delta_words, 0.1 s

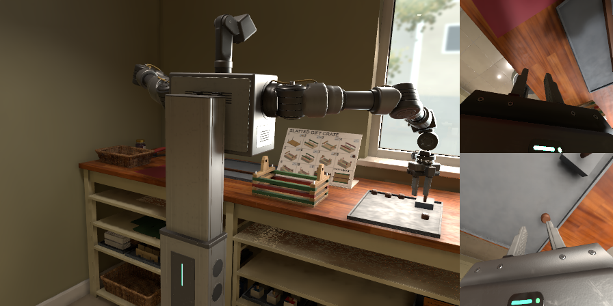R 763 405 1362, -1 100 0, 98 1 19, 40. L -208 303 1886, 0 100 0, 98 0 22, 33. Base. Camera 515, 1 19 98, 100 -3 0

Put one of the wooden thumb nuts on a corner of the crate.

R right 23 down 38 near 13 ccw 2 tipright 1 L down 1 away 1 tipaway 0 B500500500
